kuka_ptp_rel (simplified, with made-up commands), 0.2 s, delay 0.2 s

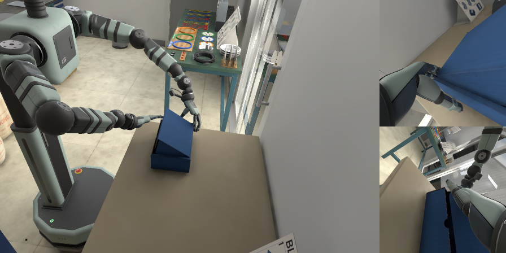R joints 81 48 55 116 -8 27 -121, 463 -80 896, 39 8 -92, 44 86 27, 26, tips 47 87 63, 22 121 81, 3 130 84, -15 123 79. L joints 82 9 53 43 8 -28 -50, 631 9 889, -23 -37 -90, -84 54 -1, 81, tips 12 10 103, 17 -88 104, 3 -90 106, -10 -90 102. Torso joints 820. Base. Camera 633 -925 1628, 1 78 -62, 99 6 9

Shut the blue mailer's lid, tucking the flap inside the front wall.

R: PTP_REL {A1 -0.38, A2 -0.18, A3 0.18, A4 -0.82, A5 0.58, A6 -1.65, A7 2.54}
R: GRIP(25.3)
R: SET_ring({ring_x 0.1, ring_y -0.8, ring_z 1.1})
